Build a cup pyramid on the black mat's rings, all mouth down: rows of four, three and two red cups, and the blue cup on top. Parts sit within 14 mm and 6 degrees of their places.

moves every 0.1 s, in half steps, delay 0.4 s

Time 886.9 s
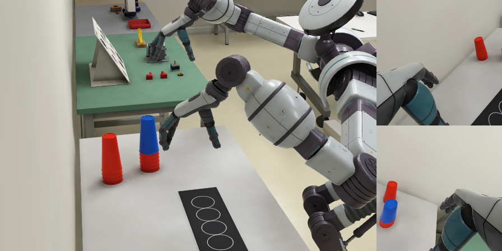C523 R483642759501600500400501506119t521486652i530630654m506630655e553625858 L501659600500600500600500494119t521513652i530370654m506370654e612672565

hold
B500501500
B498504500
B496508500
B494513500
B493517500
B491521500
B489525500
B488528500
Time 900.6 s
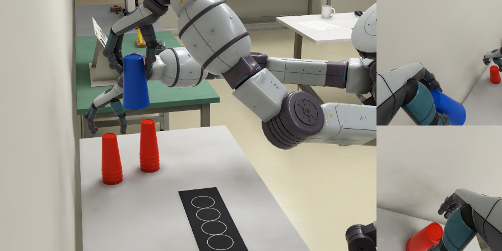C523 R426690690500600500400500509081t522507654i530608655m506608654e556646735 L464599593500600500598500480051t521480653i530408654m506408655e562623550

Rt500509500i500493500m500495500
Rt500498500i500499500m499500500
R500498500t500502499i500498499m500500499
R500488500t500503499i500497499m500499499
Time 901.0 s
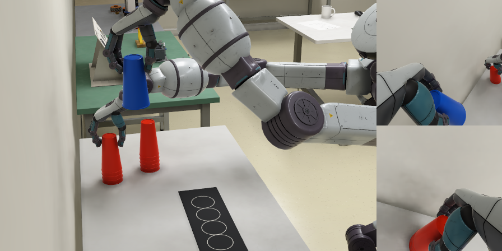C523 R426701690500600500400500509055t522519654i529595655m506594654e557652736 L464599593500600500598500480051t521480653i530408654m506408655e562623550

R500472500t500507499i500495499m500497499
R502446501m500497500
R503424499
R501404498
R501396498
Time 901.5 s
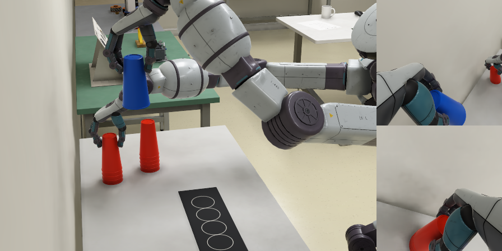C523 R426700690500600500400500509052t521519653i530592654m506592654e557652736 L464599593500600500598500480051t521480653i530408654m506408655e562623550

R500398500 L500500500
R504412497
R517438482500498500500
R534462464
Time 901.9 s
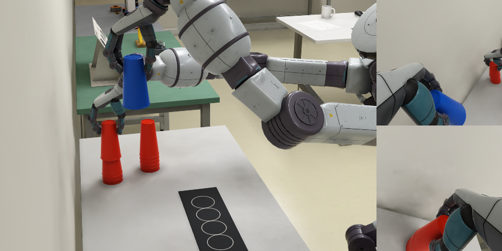C523 R426685690500600500400500509051t521520653i530591654m505591654e556645735 L464599593500600500598500480051t521480653i530408654m506408655e562622550

R551486444500496500500
R565500428500494500500
R572512423501492498500
R574520420499490497500
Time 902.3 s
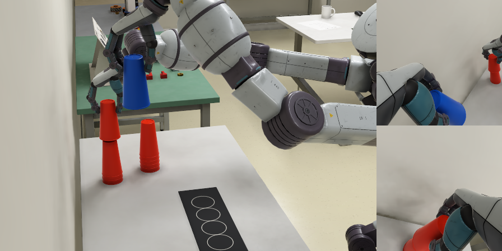C523 R428667688500600500400500508051t521520653i530591654m505591654e557635733 L464599593500600500598500480051t521480653i530408654m506408655e562622550

R574526420499490497500
R574528420499490497500
R573528421499490497500e500522504
R573530421499490497500
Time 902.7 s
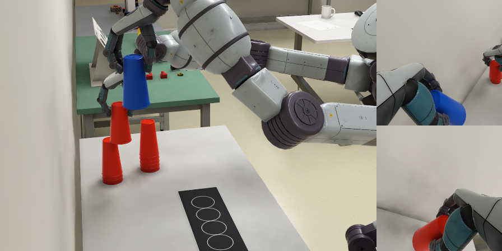C523 R441666674499600501400499504051t521520653i530591654m505591654e558635740 L464599593500600500598500480051t521480653i530408654m506408655e562623550

R571530420499488497500
R571528420499488497500
R573528421501488498500
R574528420500488500500t501506500
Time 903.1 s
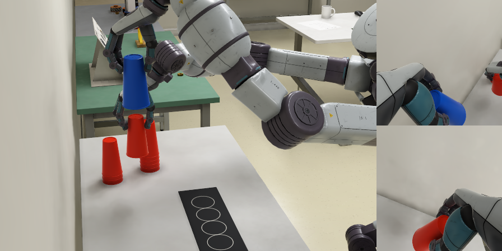C523 R456671658499600501400499497051t521520653i530591654m505591654e559639743 L464599593500600500598500480051t521480653i530408654m506408655e562622550

R574528420498488499500
R573528421499488497500
R573528421499488497500
R571528420501488498500
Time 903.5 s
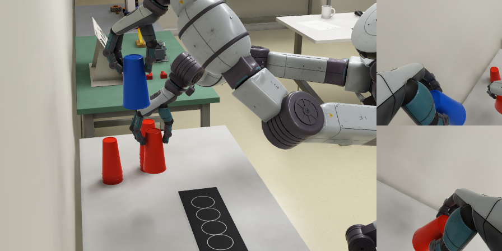C523 R472677641500600501401500489051t521520653i530591654m505591654e558642741 L464599593500600500598500480051t521480653i530408654m506408655e562622550

R571528420500490500500
R573526421500490500500
R575528422499490497500 Lt499495499m500503499
R572530423499490497500
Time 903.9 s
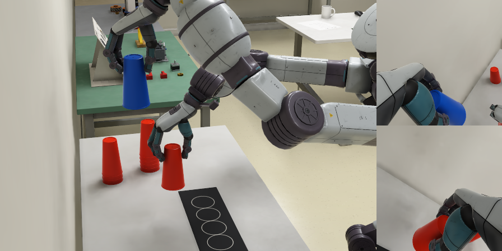C523 R488683625500600500402500480051t522520653i530591654m505591654e557645736 L464599593500600500598500480051t521480653i530408654m506408655e562622550

R569538424498492499500
R568542426500492500500
R560548437500492500500
R546548450
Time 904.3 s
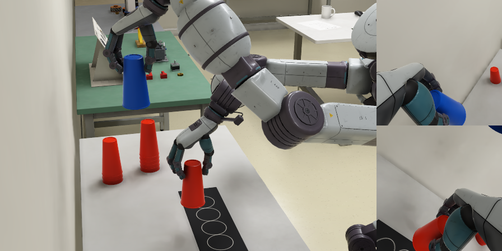C523 R504689608500600501404500473051t522520654i530591654m505591654e555647728 L464599593500600500598500480051t521480653i530408654m506408655e562622550

R528542470
R512528486498498499500
R505516496e500516500
Re500510500
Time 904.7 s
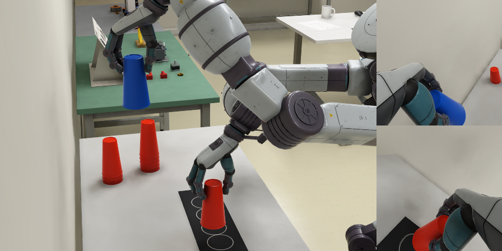C523 R518698593500600500405500467051t522520654i530591654m505591654e554651717 L464599593500600500598500480051t520480653i530409654m506409654e562622550

hold
hold
R500506504
R499516506502500501500
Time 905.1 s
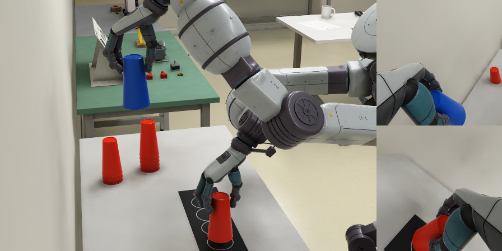C523 R522705589500600500406500466051t522520654i530591654m505591654e554655714 L464599593500600500598500480051t520480653i530409654m506409654e562623550

R498522508
R499522506
R500520504
R501518503
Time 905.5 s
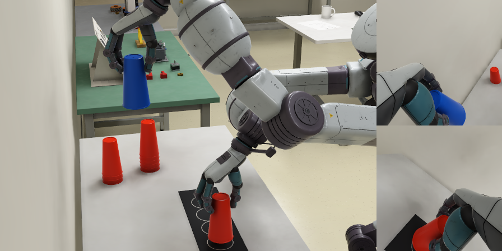C523 R522705589500600500406500466051t522520654i530591654m506591654e554656714 L464599593500600500598500480051t520480653i530409654m506409654e562623550

R501514503
R499510502
hold
Lt501494500
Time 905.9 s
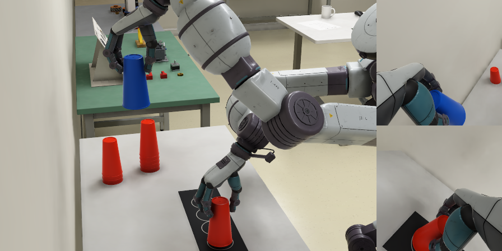C523 R522710590500600500406500466051t522520654i530591654m506591654e554658715 L464599593500600500598500480051t520480653i530409654m506409654e562623550

hold
hold
Rt500502500i500498500m500499500
R500500500t499500500i500499500m500499500
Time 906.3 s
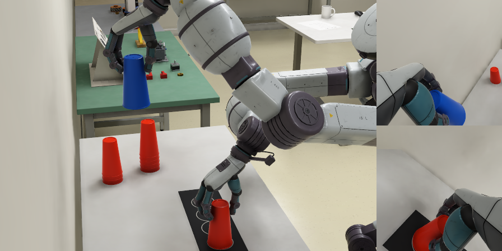C523 R522712590500600500406500466051t522520654i530591654m506591654e554659715 L464599593500600500598500480051t520480653i530409654m506409654e562623550

Rt500499500i500501500m500501500
Ri500501500
Rt500499500i500502500m500502500
Rt500499500m500502500
R500498500t500495500i500506500m500505500
R500494500t500493500i500509500m500510500
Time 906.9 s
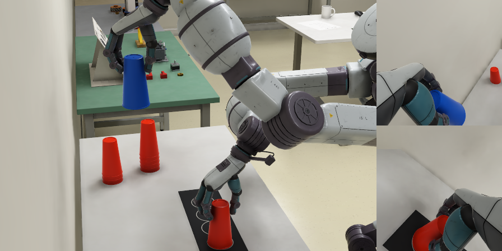C523 R522711590500600500406500466053t522518654i530592655m505591655e554659715 L464599593500600500598500480051t521480653i530409654m506409654e562623550

R500484500t500491500i500511500m500512500
R500470500t500490500i500511500m500513500
R500448500t500489500i500511500m500512500
R499428502t500489500i500512500m500512500
R488424514500502500500t500490500i500511500m500510500
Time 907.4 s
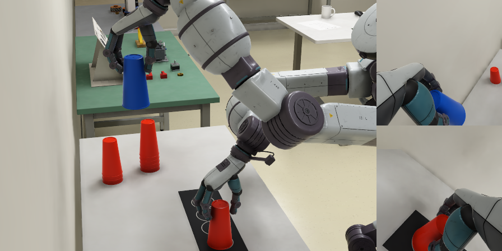C523 R522711590500600500406500466063t522514654i530598655m505597655e554659715 L464599593500600500598500480051t521480653i530409654m506409654e562623550

R471432532500504500500t500494500i500507500
R449448556500506500500t500498500e504480543
R431464572500508500500
R424480579500508500500
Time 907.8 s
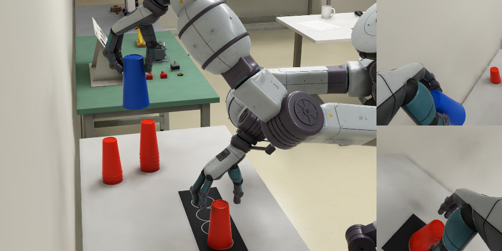C523 R521701591500600500406500466090t522502654i530612655m505613655e554653715 L464599593500600500598500480051t521480653i530409654m506409654e562623550

R423488581500508500500
R423494581500510500500
R423496581500512500500
R423498581500512500500
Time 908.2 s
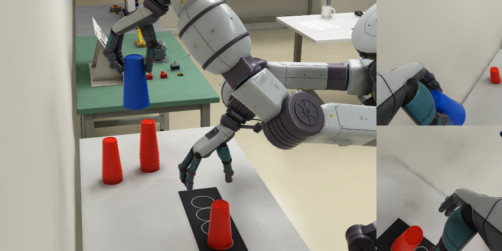C523 R512689601500600500405500470103t522496654i530619655m505619655e554648723 L464599593500600500598500480051t521480653i530409654m506409654e562623550

R422500583500512500500
R423500581500512500500
R423500581499512502500
R423498581501512503500
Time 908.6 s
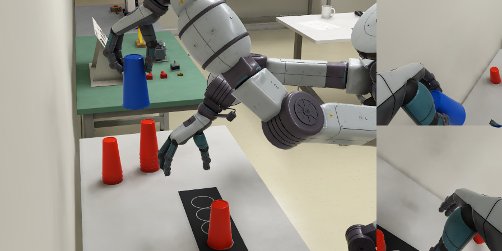C523 R495688618500600500403500477102t522496654i530619655m505619655e556647734 L464599593500600500598500480051t521480653i530409654m506409654e562623550

R423500581502512501500
R423500581500512500500
R422500583499514502500
R423500581501512503500
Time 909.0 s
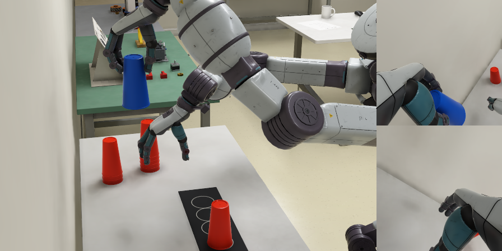C523 R478688635501600500401501485102t522496654i530619655m505619655e558647741 L464599593500600500598500480051t521480653i530409654m506409654e562623550

R424498579501512503500
R424500579501510503500
R423500581501510503500
R423500581500510500500
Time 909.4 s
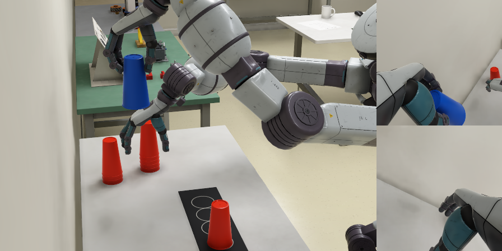C523 R462688652501600500400501495102t522496654i530619655m505619655e559647745 L464599593500600500598500480051t521480653i530409654m506409654e562623550

R423500578499508502500
R431500572501508503500
R440500563
R458498543501504503500
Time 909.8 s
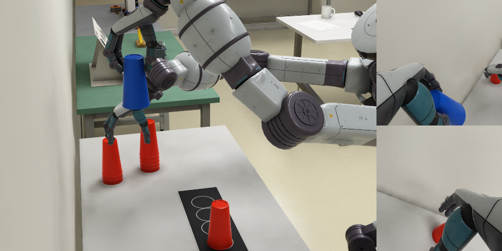C523 R445688670500600500400500502102t522496654i530619655m505619655e559647744 L464599593500600500598500480051t521480653i530409654m506409654e562623550

R474500527
R488500509
hold
R500500500502500501500
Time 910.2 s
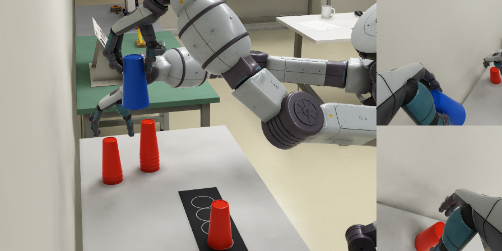C523 R430687685501600500400501507102t522496654i530619655m505619655e557646738 L464599593500600500598500480051t521480653i530409654m506409654e562623550

hold
R500504500i500499500m500499500
R498516499t500503500i500495500m500495500
R498530499t500507500i500492500m500492500
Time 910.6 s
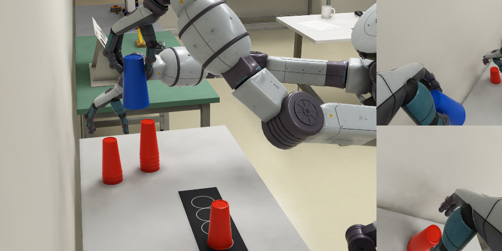C523 R427687689500600500400500509102t522496654i530619655m505619655e556645736 L464599593500600500598500480051t521480653i530409654m506409654e562623550

R499548502t500510500i500490500m500489500
R499560502t500510500i500489500m500489500
R499560502t499509500i500489500m500489500
R500550500t499509500i500489500m500489500
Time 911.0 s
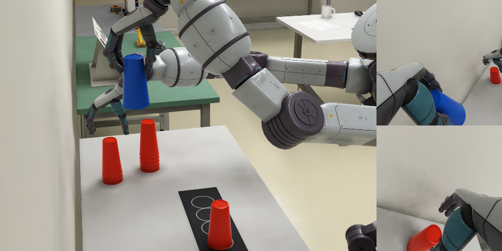C523 R427688689500600500400500509100t522497654i530618655m505618655e556646736 L464599593500600500598500480051t521480653i530409654m506409654e562623550

R500530500t500509500i500489500m500489500
R501518498t500508500i500489500m500489500
Rt500508500i500489500m500489500
Rt500509500i500494500m500498500
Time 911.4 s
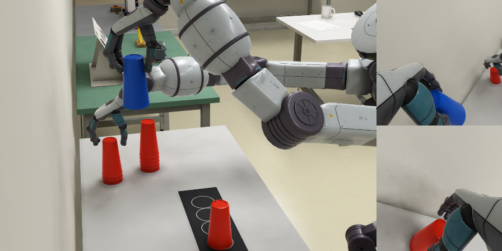C523 R426700689500600500400500509076t522508654i530604655m505604655e557652736 L464599593500600500598500480051t521480653i530409654m506409654e562623550

Rt500499500i500499500m500499500
R500498500t500502499i500498499m500499499
R500488500t500503499i500497499m501496499
R500472500t500506499i500495499m501495499
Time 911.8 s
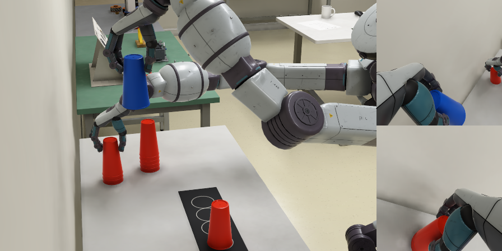C523 R426705689500600500400500509053t521518654i530591655m505591655e557654737 L464599593500600500598500480051t521480653i530409654m506409654e562623550

R500444500t500507499
R500420500
R501400498t500506500
R503394499
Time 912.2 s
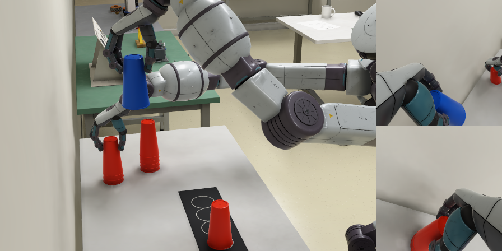C523 R426703689500600500400500509051t521518653i530589654m506590655e557653737 L464599593500600500598500480051t521480653i530409654m506409654e562623550

R503398499
R505414496
R522442480500498500500
R542466461500496500500e508494527
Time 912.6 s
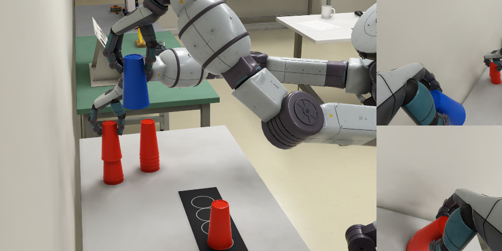C523 R426685689500600500400500509051t521518653i530588654m506589655e556646736 L464599593500600500598500480051t521480653i530409654m506409654e562623550

R562490445500494500500
R577506435501492498500
R585520428501490498500
R584524425499490497500
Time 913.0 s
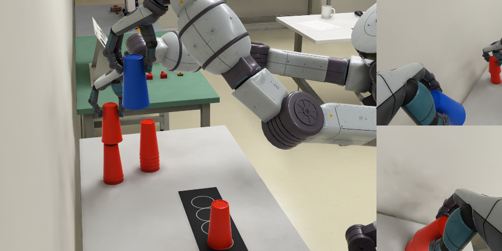C523 R430670686500600500400500508051t521518654i530588654m506589655e557636735 L464599593500600500598500480051t521480653i530409654m506409654e562623550

R583528427499488497500
R583530427499488497500
R582532429499488497500
R583532427499486497500
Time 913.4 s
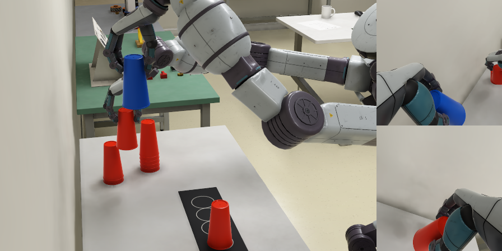C523 R446671672499600501400499502050t521518654i530588654m506589655e559638744 L464599593500600500598500480051t521480653i530409654m506409654e562623550

R583532427499486497500
R583530427499486497500t501506499m500497499
R583530424499486497500
R582532426498486499500
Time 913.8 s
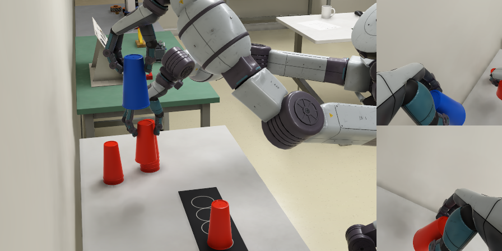C523 R464677657499600501400499493050t521518654i530588654m506589655e561642749 L464599593500600500598500480051t521480653i530409654m506409654e562623550

R583532427498486499500
R583532427501486498500
R583532427501488498500
R582534429499488497500
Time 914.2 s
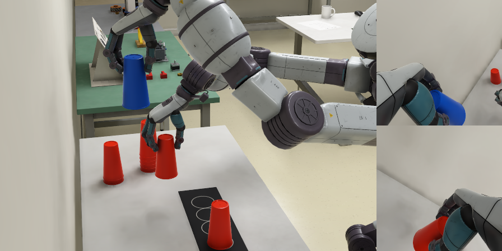C523 R481683642499600501401499483050t522518653i530588654m506589655e560645749 L464599593500600500598500480051t521480653i530409654m506409654e562622550

R580538430499490497500
R576542432501490498500
R567548441500492500500
R556550453498494499500
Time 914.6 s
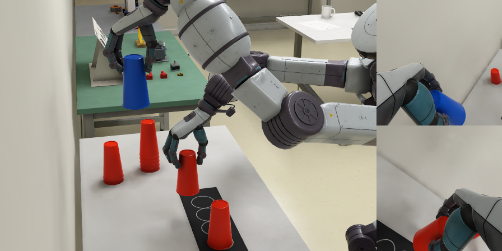C523 R499690627499600501403499474050t522518653i530588654m506589655e559648745 L464599593500600500598500480051t521480653i530409654m506409654e562622550

R534542471498496499500
R517532486
R504516497501498498500
hold
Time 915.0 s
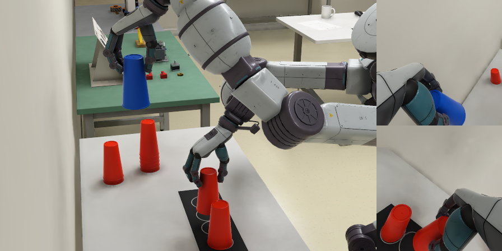C523 R515699613499600500405500468050t522518653i530588654m506589655e557652737 L464599593500600500598500480051t521480653i530409654m506409654e562622550

hold
hold
R499508497499500502500
R497516494
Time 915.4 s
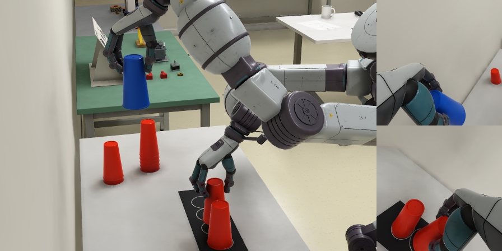C523 R518705611500600501406500466050t522518653i530588654m506589655e557656735 L464599593500600500598500480051t521480653i530409654m506409654e562623550

R498522492
R497522494
R497520496
R497518496
R499514497
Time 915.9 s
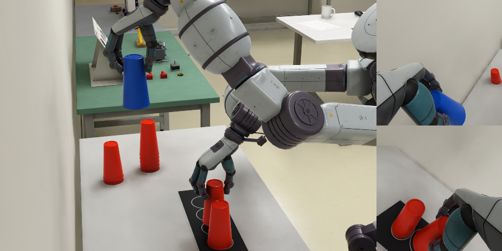C523 R518707610500600500406500466050t522518653i530588654m506589655e557657735 L464599593500600500598500480051t521480653i530409654m506409654e562623550

R500510500
hold
hold
Rt500504500i500498500m500498500
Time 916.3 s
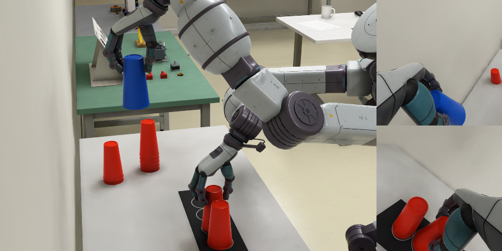C523 R517711609500600500406500466050t522518653i530588654m506589655e556659734 L464599593500600500598500480051t521480653i530409654m506409654e562623550

R500502500t500501500i500499500m500499500
Rt500499500i500501500m500501500
hold
Rt500499500i500501500m500501500
Rt500499500i500501500m500501500
R500498500t500497500i500503500m500503500
R500492500t500494500i500510500m500509500
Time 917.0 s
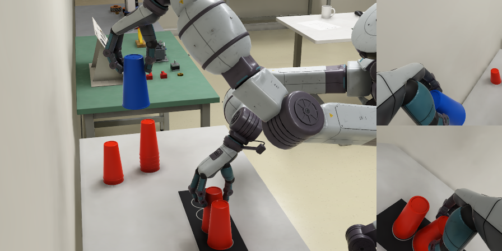C523 R517712609500600500406500466052t522517653i530589655m506590655e556660733 L464599593500600500598500480051t521480653i530409654m506409654e562623550

R500482500t499492500i500513500m500513500
R500472500t499490500i500514500m500514500
R500450500t499490500i500512500m500512500
R499432502t500489500i500511500m500511500
R486430513500502500500t500489500i500511500m500511500e500470509
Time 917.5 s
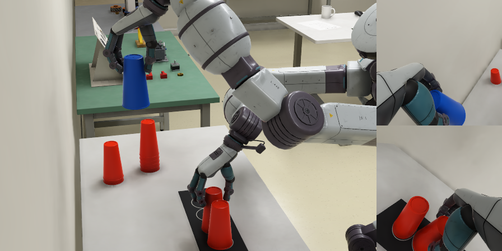C523 R517711609500600500406500466063t522513653i530596655m506596655e556660733 L464599593500600500598500480051t521480653i530409654m506409654e562623550

R467440530500504500500t500492500i500509500m500509500
R444458552500506500500t500497500
R427466567500508500500
R419478572498510499500t500502500
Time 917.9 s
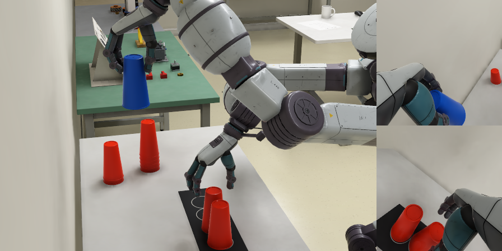C523 R517700609499600500406499466091t521500653i530612655m506612655e556654733 L464599593500600500598500480051t521480653i530409654m506409654e562622550

R418482574500512500500t500502500
R418488574500512500500
R416490575500512500500
R417494576500512500500
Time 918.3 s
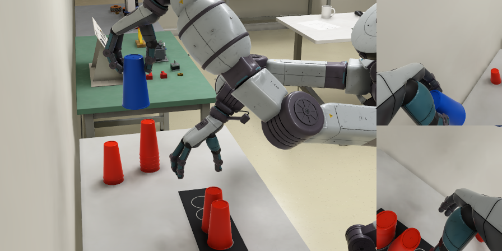C523 R504691621500600500404500470104t521495653i530619655m506619655e557650739 L464599593500600500598500480051t521480653i530409654m506409654e562623550

R417494576501514503500
R418492574501514503500
R418492574499514502500
R418492574500514500500
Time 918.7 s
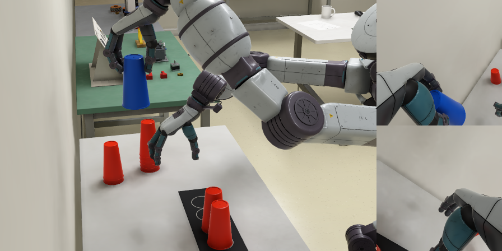C523 R486688636501600500402501479102t521497653i530619655m506619655e559649746 L464599593500600500598500480051t521480653i530409654m506409654e562623550

R418492574502514501500
R417492573501514503500
R416492575501512503500
R418494574501512503500
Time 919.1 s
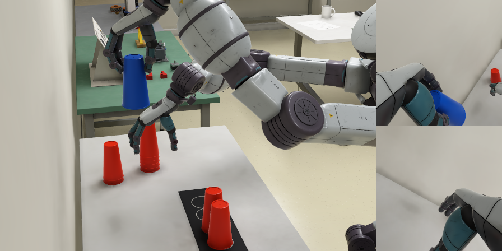C523 R469687652500600500401500489102t521497653i530619655m506619655e560648749 L464599593500600500598500480051t521480653i530409654m506409654e562623550

R418494574501512503500
R418500574501512503500
R419506572501510503500
R427518562501508503500
